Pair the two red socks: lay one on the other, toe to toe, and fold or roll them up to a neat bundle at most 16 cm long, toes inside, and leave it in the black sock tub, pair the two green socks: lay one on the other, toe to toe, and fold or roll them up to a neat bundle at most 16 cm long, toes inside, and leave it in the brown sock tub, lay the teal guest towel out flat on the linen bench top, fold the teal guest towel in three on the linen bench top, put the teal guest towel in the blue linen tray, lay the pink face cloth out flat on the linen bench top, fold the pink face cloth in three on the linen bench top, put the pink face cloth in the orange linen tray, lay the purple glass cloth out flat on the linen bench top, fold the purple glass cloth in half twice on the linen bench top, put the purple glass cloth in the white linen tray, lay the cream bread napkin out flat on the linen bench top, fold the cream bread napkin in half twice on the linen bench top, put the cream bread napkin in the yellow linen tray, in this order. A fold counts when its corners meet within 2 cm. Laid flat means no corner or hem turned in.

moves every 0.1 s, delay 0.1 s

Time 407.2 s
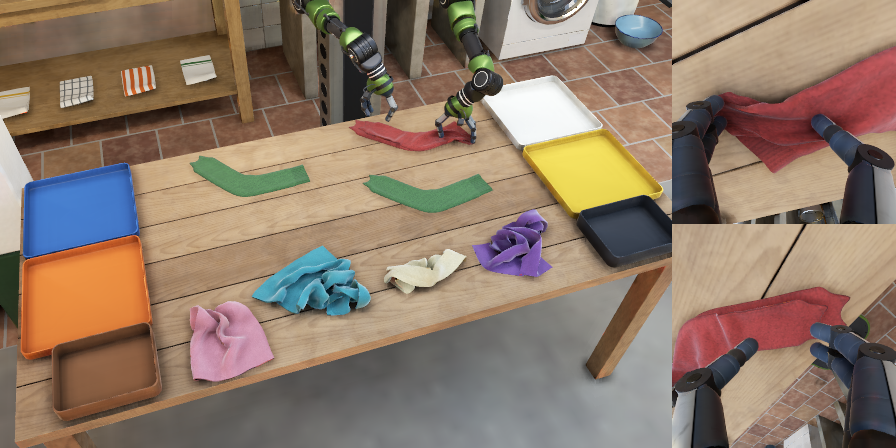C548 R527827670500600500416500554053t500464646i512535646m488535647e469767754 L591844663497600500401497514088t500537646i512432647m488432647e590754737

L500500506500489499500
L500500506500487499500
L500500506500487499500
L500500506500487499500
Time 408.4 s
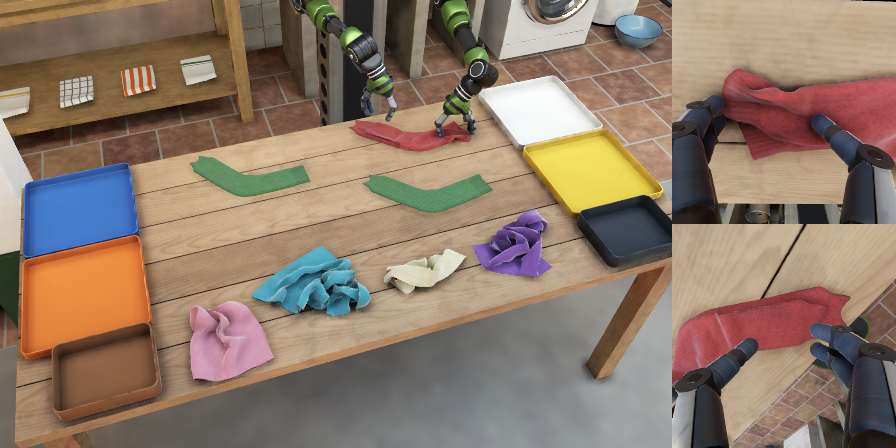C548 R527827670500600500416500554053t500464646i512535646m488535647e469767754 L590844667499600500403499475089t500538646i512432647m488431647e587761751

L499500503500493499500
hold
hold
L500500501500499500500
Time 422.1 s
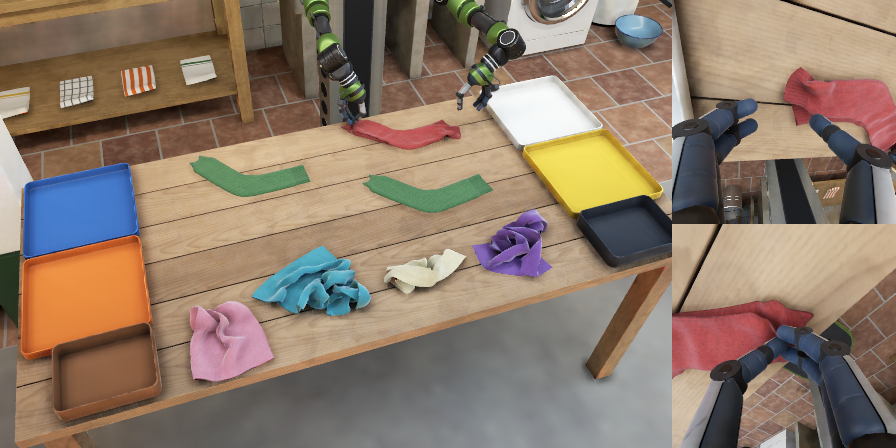C548 R506840680500600499410500543000t500495645i512502647m488503646e470763769 L603823676480598492410479463053t500535646i512465646m488465647e590765763

R506489497503500506500
R504493499
hold
L500499501
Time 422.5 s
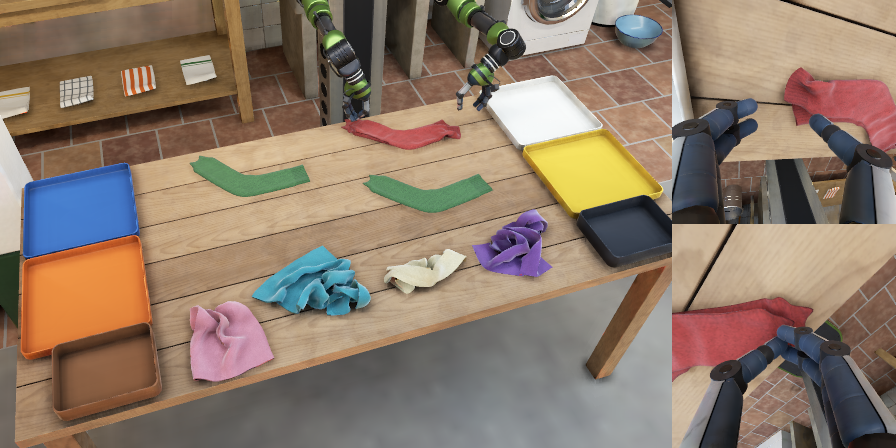C548 R508836679492600503410492543000t500495645i512502647m488503646e468764765 L603823676480598492410479463053t500535646i512465646m488465647e590765763

Rt500503500i500500499m500499500
Rt500503500
Rt500502499m500499500
Rt500501499i500500499m500500499
Rm500500499
Rt500503499i500497499m500498499
Rt500505498i500496498m500496499
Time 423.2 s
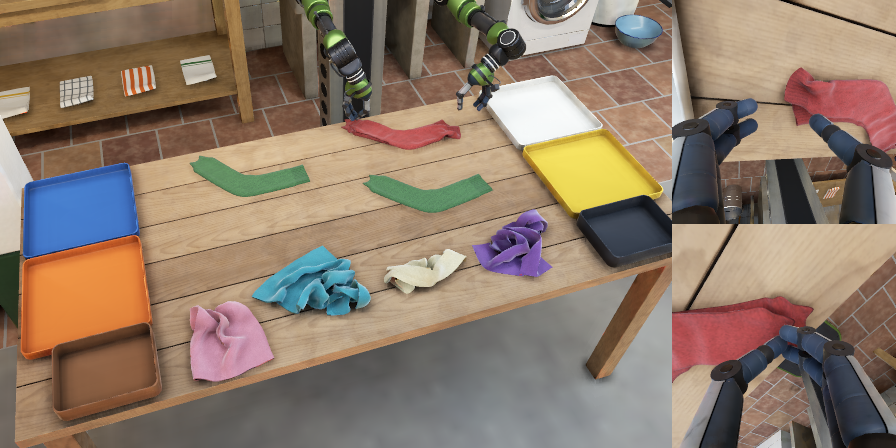C548 R508836679492600503410491543000t500496645i512504647m488504646e468764765 L603823676480598492410479463053t500535646i512465646m488465647e590765763

Rt500505498
Rt500503498m500497499
Rt500503499i500497499
hold
Rt500504499m500497499
Rt500503499i500498499m500498499
Rt500502499
hold
hold
hold
Rt500503499
hold
hold
hold
Rt500502499
hold
hold
hold
Rt500503499
hold
hold
Rt500502499
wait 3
Rt500503499
hold
hold
Rt500502499
hold
hold
R500500500497500494500t500501499i500499499m500500499
R500500500495500489500t500490501i500509501m500509501
R500500500495500489500t500477501i500523501m500520501
Rt500473500i500527500m500526500
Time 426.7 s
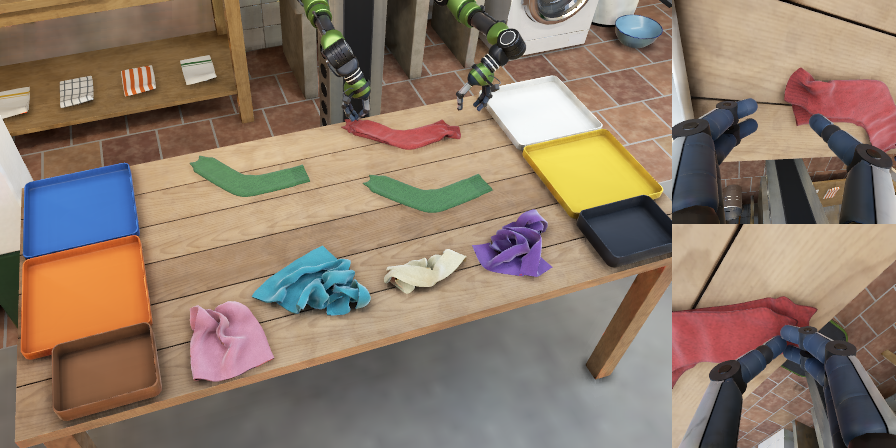C548 R509836679499600500410499543000t500491646i512508647m488508646e469764767 L603823676480598492410479463053t500535646i512465646m488465647e590765763

Rt500479499i500521499m500522499
Rt500489499i500512499m500513499
Rm500506500
hold
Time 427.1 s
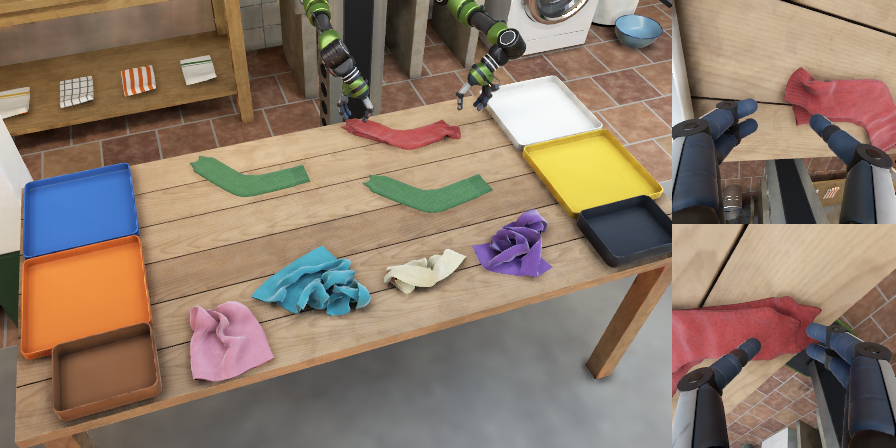C548 R509836678503600498410503543048t500467645i512532647m488532646e470763769 L603823676480598492410479463053t500535646i512465646m488465647e590765763

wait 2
R500502501
R500506500
R500510500499500499500
R499514500
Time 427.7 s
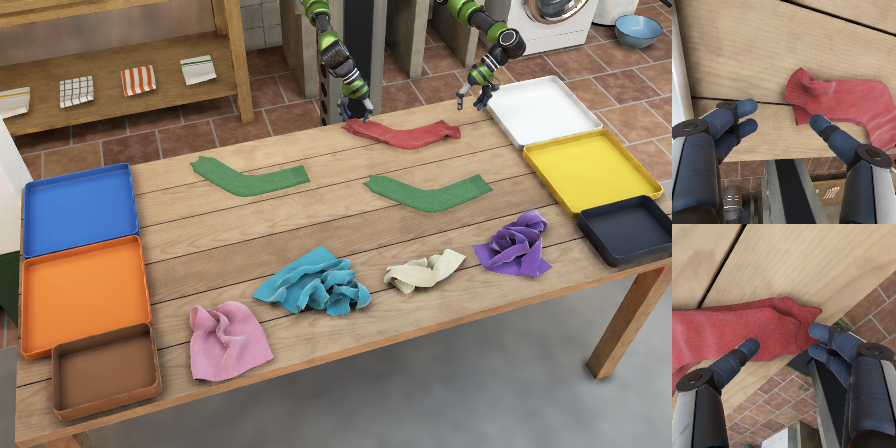C548 R509837678503600498410503543050t500466645i512533647m488533646e470763769 L603823676480598492410479463053t500535646i512465646m488465647e590765763

R499516501
R499516501
R499513501
R499510501
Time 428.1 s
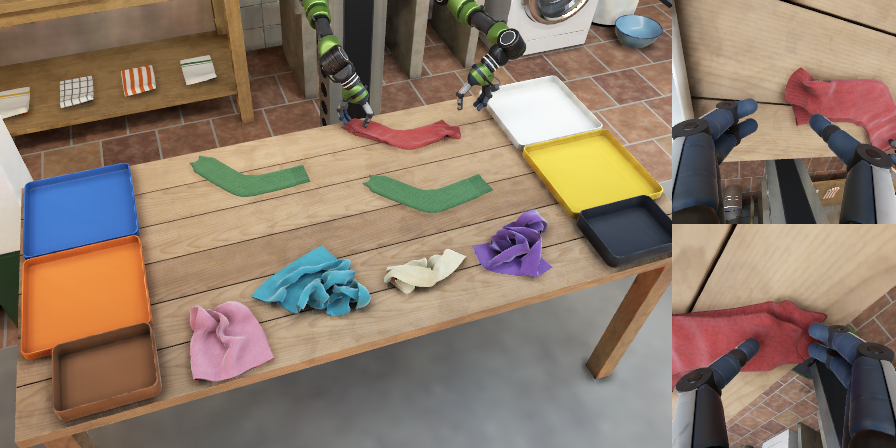C548 R509842678504600498410504543050t500466645i512533647m488533646e470764768 L603823676480598492410479463053t500535646i512465646m488465647e590765763

hold
hold
R500501500
hold
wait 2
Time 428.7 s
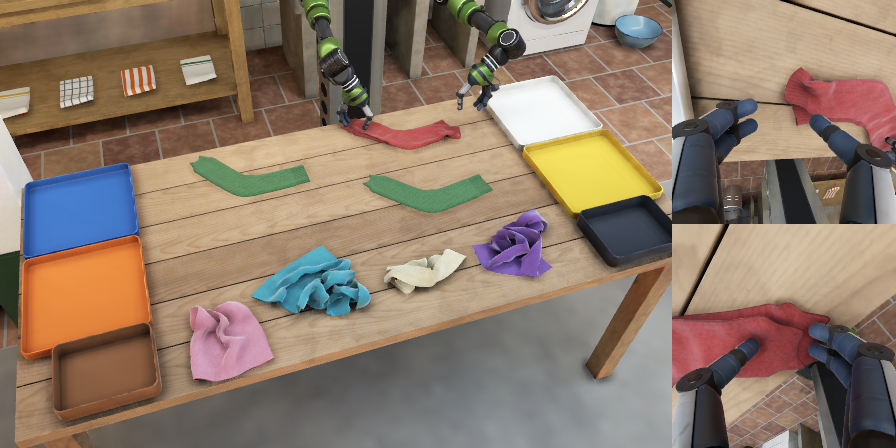C548 R509844678504600498410504543050t500466645i512533647m488533646e470764767 L603823676480598492410479463053t500535646i512465646m488465647e590765763

Rt500505500i500495500m500495500
hold
R500501501i500495500
Rt500505500i500495500m500495500
Rt500505500i500495500m500495500
